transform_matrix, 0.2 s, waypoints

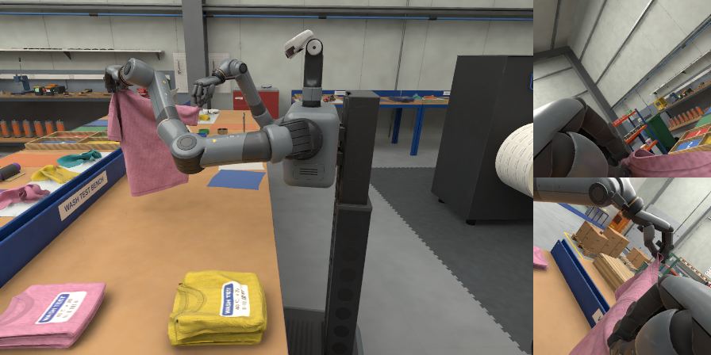R 517 -221 415, 22 26 -94, 62 71 35, 0, tips 19 47 121, 24 55 125, 6 50 121, -14 43 56. L 752 -9 488, 55 -41 -72, -62 38 -69, 0, tips 16 -47 120, 24 -57 125, 6 -51 122, -13 -49 121. Base. Camera 29 1125 606, 14 -93 -35, -99 -15 1
right matrix: -0.755 0.616 0.224 0.517 0.655 0.708 0.263 -0.221 0.003 0.345 -0.938 0.415; gripper: 0.000; thumb: 0.019 0.047 0.121; index: 0.024 0.055 0.125; middle: 0.006 0.050 0.121; ring: -0.014 0.043 0.056
left matrix: -0.561 -0.618 0.551 0.752 -0.827 0.380 -0.415 -0.009 0.046 -0.688 -0.724 0.488; gripper: 0.000; thumb: 0.016 -0.047 0.120; index: 0.024 -0.057 0.125; middle: 0.006 -0.051 0.122; ring: -0.013 -0.049 0.121
base: 0.000 0.000 0.000

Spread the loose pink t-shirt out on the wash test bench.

right matrix: -0.732 0.649 0.208 0.520 0.681 0.695 0.231 -0.227 0.006 0.310 -0.951 0.410; thumb: 0.021 0.070 0.109; index: 0.023 0.037 0.117; middle: 0.006 0.041 0.116; ring: -0.013 0.043 0.056
left matrix: -0.558 -0.614 0.558 0.766 -0.828 0.375 -0.416 -0.029 0.046 -0.694 -0.718 0.485; thumb: 0.021 -0.069 0.108; index: 0.022 -0.036 0.116; middle: 0.006 -0.045 0.120
